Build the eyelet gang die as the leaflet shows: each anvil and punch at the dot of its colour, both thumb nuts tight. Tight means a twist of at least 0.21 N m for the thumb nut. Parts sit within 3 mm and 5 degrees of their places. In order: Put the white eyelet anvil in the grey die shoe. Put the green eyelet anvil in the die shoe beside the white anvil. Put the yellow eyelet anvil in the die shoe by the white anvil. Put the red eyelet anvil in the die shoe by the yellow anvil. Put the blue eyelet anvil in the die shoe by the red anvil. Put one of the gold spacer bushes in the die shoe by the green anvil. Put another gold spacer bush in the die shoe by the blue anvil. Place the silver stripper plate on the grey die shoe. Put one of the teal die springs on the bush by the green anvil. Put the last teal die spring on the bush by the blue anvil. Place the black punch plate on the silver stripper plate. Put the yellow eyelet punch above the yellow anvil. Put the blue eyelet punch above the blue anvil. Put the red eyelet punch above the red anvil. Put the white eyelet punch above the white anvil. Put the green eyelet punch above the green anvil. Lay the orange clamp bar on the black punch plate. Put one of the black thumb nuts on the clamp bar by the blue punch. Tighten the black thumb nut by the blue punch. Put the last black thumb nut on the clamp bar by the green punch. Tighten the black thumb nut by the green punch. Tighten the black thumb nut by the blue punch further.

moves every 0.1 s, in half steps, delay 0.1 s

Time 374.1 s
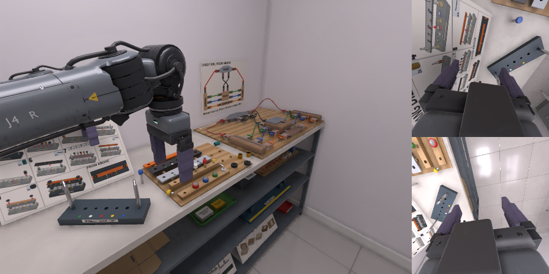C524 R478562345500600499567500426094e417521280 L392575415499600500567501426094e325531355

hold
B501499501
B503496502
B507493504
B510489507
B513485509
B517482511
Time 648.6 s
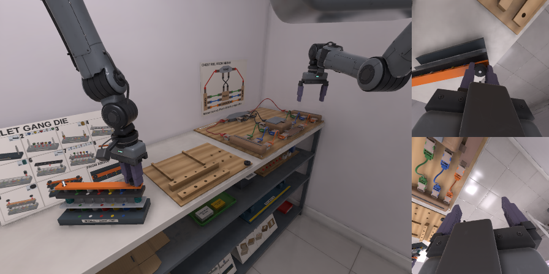C524 R623561491500600499600500493094e625521401 L441593376499600500590501456027e420450372

L500500500500518500500
L498500500500536500500
L500500500500540500500
L500500500500538500500
L500500500500524500500
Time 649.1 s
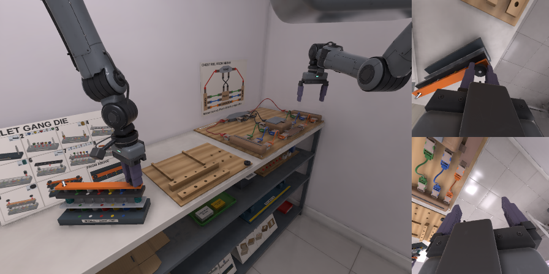C524 R623561491500600499600500493094e625521401 L441593376499600500577501436027e420450372

hold
hold
L500500500500518500500
L500502500500534500500
L500502500500540500500
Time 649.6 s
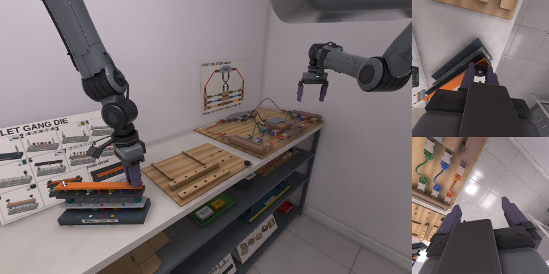C524 R623561491500600499600500493094e625521401 L441593376499600501562501422027e420450372

L500502500500538500500
L500502500500524500500
hold
hold
L500502500500520500500
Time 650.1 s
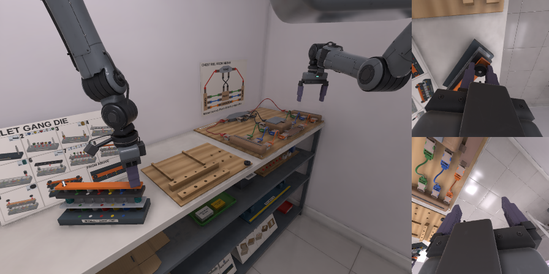C524 R623561491500600499600500493094e625521401 L441593376500600501547501412027e420450372

L500502500500538500500
L500502500500544500500
L500502500500542500500
L500502500500528500500
hold
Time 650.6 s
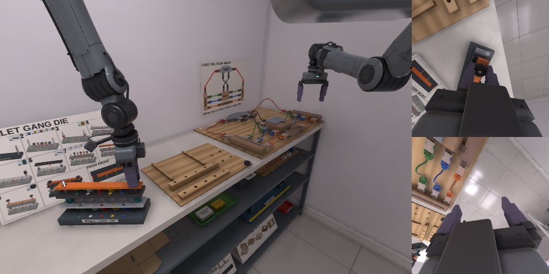C524 R623561491500600499600500493094e625521401 L441593376500600501515501401027e420450372

hold
L500500500500518500500
L500500500500538500500
L500500500500544500500
L500500500500542500500
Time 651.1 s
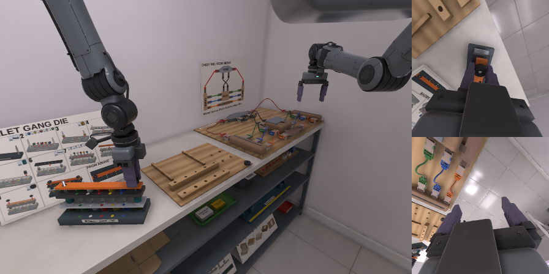C524 R623561491500600499600500493094e625521401 L441593376500600501495501400027e420450372

L500500500500526500500
hold
L500500500500502500500
hold
hold
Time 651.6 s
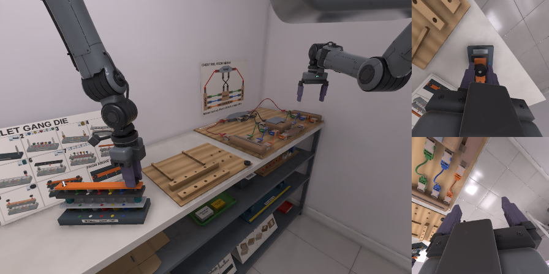C524 R623561491500600499600500493094e625521401 L441593376500600501479501402027e420450372

L500500500500518500500
L500500500500538500500
L500500500500546500500
L500500500500542500500
L500500500500526500500
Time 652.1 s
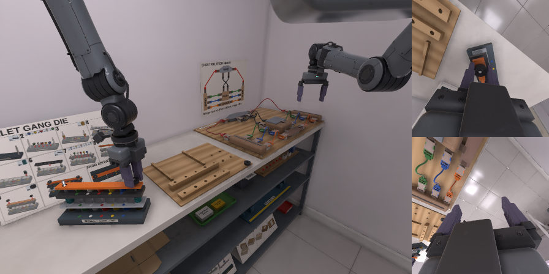C524 R623561491500600499600500493094e625521401 L441593376500600501453501411027e420450372

hold
hold
L500500500500546500500
L498500500500584500500
L498500500500560500500
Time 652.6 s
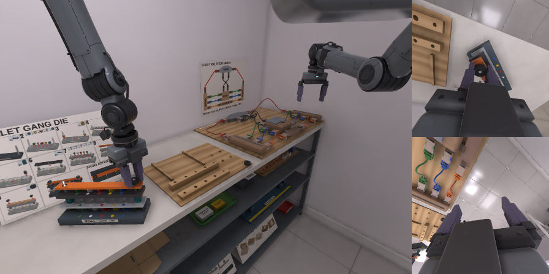C524 R623561491500600499600500493094e625521401 L441593376501600501429501430027e420450372

L498500500500520500500
hold
hold
L498500500500546502500
L498500500500584502500
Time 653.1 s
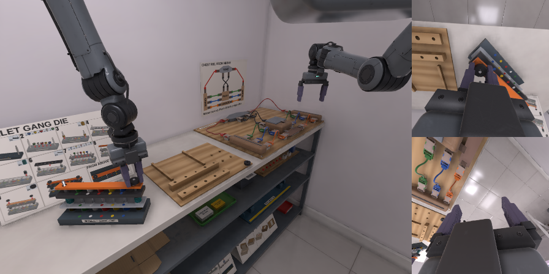C524 R623561491500600499600500493094e625521401 L441593376501600501415501447027e420450372

L498500500500560500500
L498500500500522500500
hold
hold
L498500500500544500500
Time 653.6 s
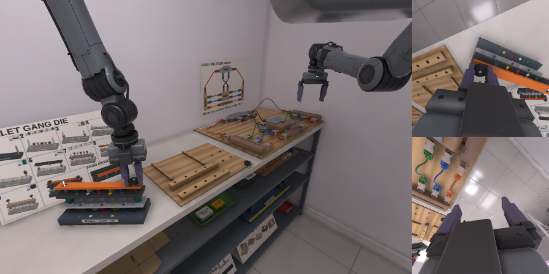C524 R623561491500600499600500493094e625521401 L442593376501600500402501482027e420450373

L500500500500582500500
L500500500500560500500
L500500500500522500500
hold
hold
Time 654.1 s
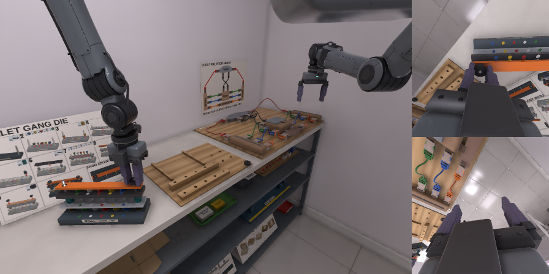C524 R623561491500600499600500493094e625521401 L442593376501600500403501522027e420450373

L500500500500544500500
L500500500500582500500
L500500500500560500500
L500500500500522500500
hold
